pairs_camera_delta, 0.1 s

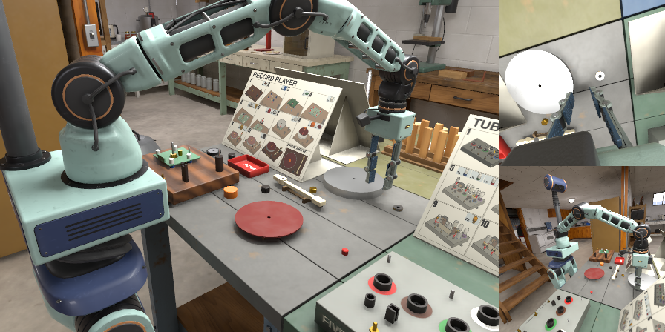R 339 31 957, -2 92 40, 61 33 -72, 40. Base. Camera 487, 0 -92 -40

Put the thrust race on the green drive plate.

position x=+35 y=+22 z=-15 rotation rx=+0.1 ry=+0.2 rz=-0.4 | base forward=+0 left=+0 turn_left=+0.0
